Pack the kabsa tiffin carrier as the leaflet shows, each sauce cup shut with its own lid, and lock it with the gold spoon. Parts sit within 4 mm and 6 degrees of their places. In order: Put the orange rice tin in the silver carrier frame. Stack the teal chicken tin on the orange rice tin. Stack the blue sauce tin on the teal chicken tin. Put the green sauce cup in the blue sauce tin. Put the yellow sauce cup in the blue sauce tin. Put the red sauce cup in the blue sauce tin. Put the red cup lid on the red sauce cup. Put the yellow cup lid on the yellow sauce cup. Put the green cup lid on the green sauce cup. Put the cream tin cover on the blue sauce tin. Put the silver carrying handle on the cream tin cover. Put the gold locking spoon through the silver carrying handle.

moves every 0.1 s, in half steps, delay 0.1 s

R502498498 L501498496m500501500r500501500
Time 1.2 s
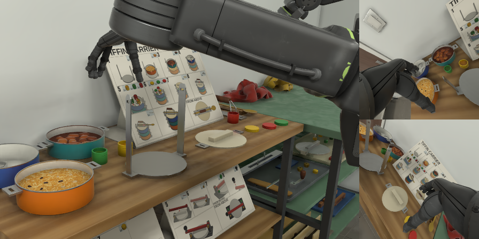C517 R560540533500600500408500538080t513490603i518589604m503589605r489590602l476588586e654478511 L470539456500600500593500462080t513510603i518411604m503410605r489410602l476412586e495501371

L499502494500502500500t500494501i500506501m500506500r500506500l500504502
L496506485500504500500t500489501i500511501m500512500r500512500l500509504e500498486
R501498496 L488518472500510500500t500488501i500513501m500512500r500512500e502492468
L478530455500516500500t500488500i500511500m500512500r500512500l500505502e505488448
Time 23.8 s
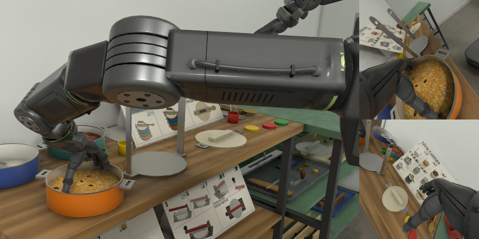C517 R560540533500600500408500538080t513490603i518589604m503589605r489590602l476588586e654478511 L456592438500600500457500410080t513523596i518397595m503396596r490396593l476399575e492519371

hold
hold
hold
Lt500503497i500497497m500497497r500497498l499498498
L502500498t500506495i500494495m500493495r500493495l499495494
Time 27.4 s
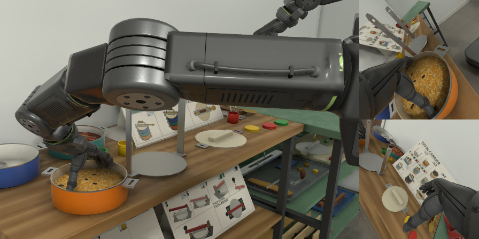C517 R560540533500600500408500538080t513490603i518589604m503589605r489590602l476588586e654478511 L456593438500600499457499410080t511516598i520383584m503381592r488386588l474395570e492520371

L502486498m502487486r500500501
L502488498m499486486r501499499
L502490498m496486485
hold
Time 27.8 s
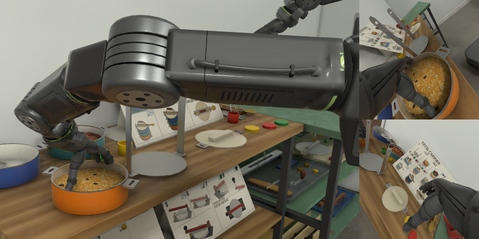C517 R560539533500600500408500538080t513490603i518589604m503589605r489590602l476588586e654478511 L456591438500600500456500410080t512515599i520383584m506380591r487387589l474395570e492519371

hold
hold
L504496501t501514493i498509508m500512505r502509505l501502502
L504496501t501510496i498512510m500521510l501503504
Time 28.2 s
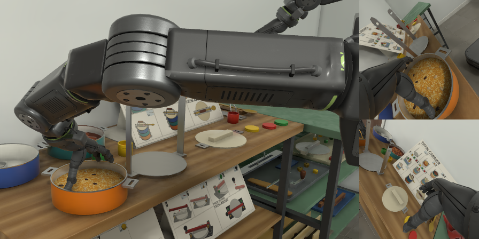C517 R560539533500600500408500538080t513490603i518589604m503589605r489590602l476588586e654478511 L456590438500600500456500410080t512519596i520383585m503371582r488387588l474395570e492519370

L506500501i498510508
L506500501i499506504l501502503
L508502503l501502502
L507498505m500501500
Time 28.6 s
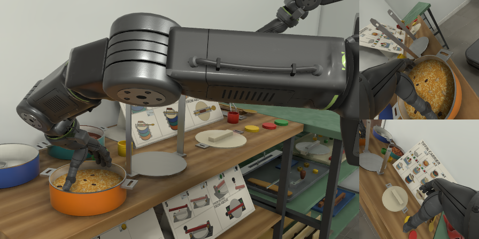C517 R560540533500600500408500538080t513490603i518589604m503589605r489590602l476588586e654478511 L456590439500600500456500410080t512525595i518395594m503395596r489395593l475398573e492518371

L507500505t500498500i500504502m500502500l500501501
L507500505t501487507i500510505m500505502
L506502503t500499500i500499500m500499500
L506504503t500502499i500497498
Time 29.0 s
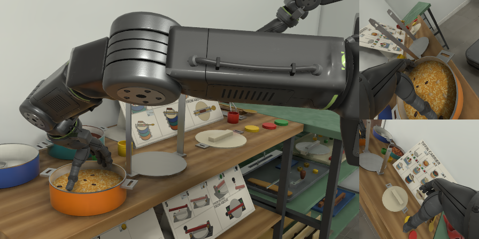C517 R560539533500600500408500538080t513490603i518589604m503589605r489590602l476588586e654478511 L457590440500600500457500410080t513520598i518402598m503399597r490397594l475399575e492518371

L504508501r500498499
L502510500
L500508500r499497498
L500506500
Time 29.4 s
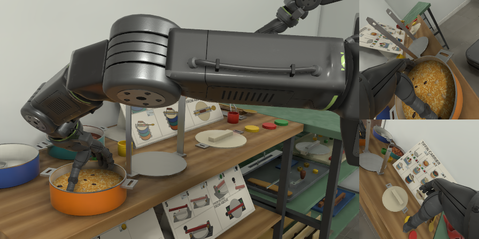C517 R560539533500600500408500538080t513490603i518589604m503589605r489590602l476588586e654478511 L458592440500600500457500410080t513524595i518397595m503396596r490397594l475399575e492519371

hold
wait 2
Lt500504497i500496498m500497497r499494496l499497497
Lt500507494i500493495m500494494r499491493l499495494
Lm500494495r499490492
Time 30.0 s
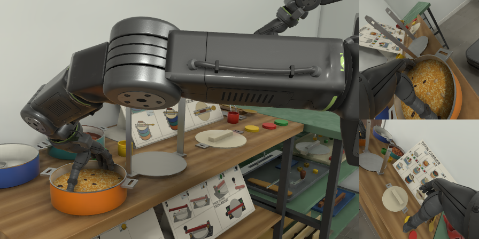C517 R560539533500600500408500538080t513490603i518589604m503589605r489590602l476588586e654478511 L458592440500600500456500410080t513525595i518397595m503396596r490396593l475399575e492519371

L502498500r498490491
Lt501507494i500498498m500496498r498490491
Lt502508492i500498498m500496497r498490491
Lt502510491m500496497r498489492
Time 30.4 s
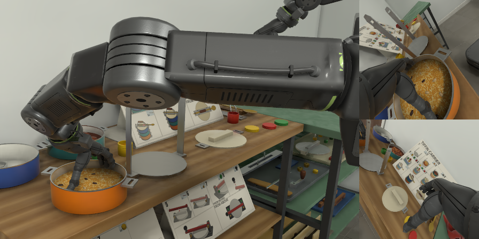C517 R560540533500600500408500538080t513490603i518589604m503589605r489590602l476588586e654478511 L458593440500600500457500410080t511525594i518391591m503392592r490393590l474395571e492519372

Lt503511490r498489492
Lt503513489i500498499m500496498r498489492
Lt503514488r498489491
Lt504515487r497488491
Lt504516486m500496498r497488490
Lt504517484r497487490
Lt504518483
Lt505519482m500495498r497487489
Lt505520480r497486488
L502494498t505521479i500498498
L502490498t505522478r497485487
